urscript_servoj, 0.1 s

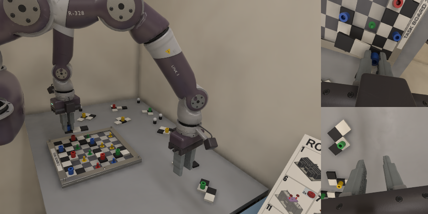R joints 18 52 20 72 0 36 -118, 513 -337 116, 0 1 -100, -99 -17 0, 34. L joints -21 30 39 118 3 -6 -62, 289 102 94, 0 1 -100, -99 -17 0, 15. Torso joints 824. Base. Camera 132 -739 533, 53 75 -39, 83 -55 7
servoj([0.3183, 0.9123, 0.3510, 1.2492, 0.0081, 0.6294, -2.0654]) # right
rq_move(164) # right
servoj([-0.3676, 0.5185, 0.6769, 2.0565, 0.0489, -0.1056, -1.0805]) # left
rq_move(214) # left
set_torso([0.824])
set_base([0.000, 0.000, 0.0000])

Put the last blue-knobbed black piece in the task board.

servoj([0.3184, 0.9129, 0.3507, 1.2486, 0.0088, 0.6302, -2.0661]) # right
servoj([-0.4700, 0.5617, 0.6171, 1.9605, 0.0387, -0.0008, -0.9522]) # left
rq_move(255) # left
set_base([0.000, 0.000, 0.0001])
